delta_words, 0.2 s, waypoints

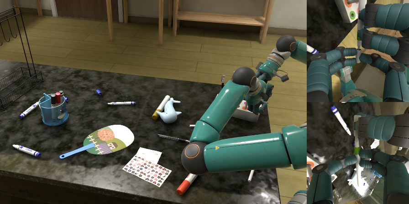R 373 647 984, -56 71 -43, -49 -70 -51, 3, tips 0 -10 129, 12 10 130, -12 9 130. L 416 652 944, 55 71 44, 56 -71 43, 3, tips 0 11 128, 12 -9 129, -12 -9 129. Base. Camera 1277, 0 57 82, 100 0 0

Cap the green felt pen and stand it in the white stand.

R right 3 down 1 near 5 tipaway 0 close 3t500515489i500486491m500488493 L right 0 close 3t500486491i500510494m500511494 B500500500
